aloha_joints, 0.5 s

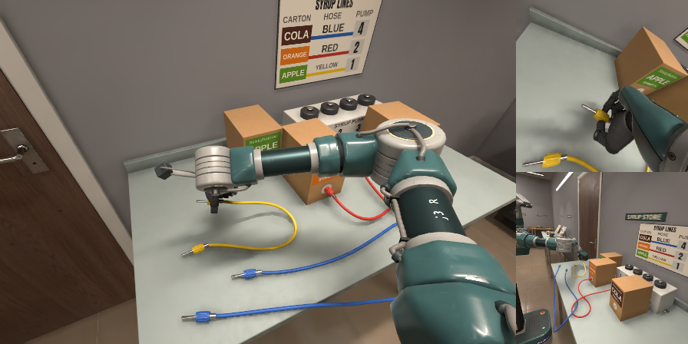R joints 90 44 -98 110 -127 81 -81, 561 -113 932, -2 11 -99, 90 -42 -7, 3, tips 18 34 106, 18 59 107, 7 45 63, -10 41 57, -22 41 51. Torso joints 681. Base. Head -24 40. Camera 131 -38 1411, 69 -31 -65, -41 -91 0
[1.564, 0.762, -1.708, 1.927, -2.217, 1.410, -1.414, 0.03, 0.018, 0.034, 0.106, 0.018, 0.059, 0.107, 0.007, 0.045, 0.063, -0.010, 0.041, 0.057, -0.022, 0.041, 0.051, 0.681, 0.000, 0.000, 0.000, -0.426, 0.706]

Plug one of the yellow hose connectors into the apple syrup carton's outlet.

[1.563, 0.857, -1.693, 1.887, -2.159, 1.544, -1.220, 0.00, 0.020, 0.054, 0.094, 0.023, 0.038, 0.093, 0.007, 0.045, 0.063, -0.010, 0.042, 0.056, -0.021, 0.042, 0.051, 0.680, 0.000, 0.000, 0.000, -0.424, 0.707]
